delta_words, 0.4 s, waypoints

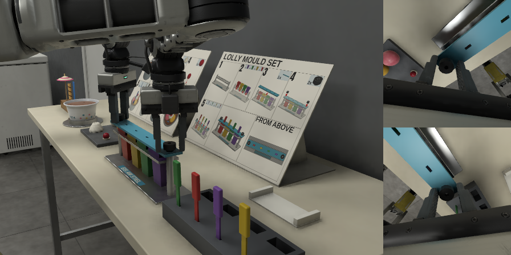R -47 258 768, 0 100 0, 99 0 12, 37. L -194 258 1016, 0 100 0, -39 0 -92, 37. Base. Camera 374, 0 27 96, 100 1 0

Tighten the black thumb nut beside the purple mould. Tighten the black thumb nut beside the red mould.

R right 0 ccw 43 L away 1 ccw 49 B500500500
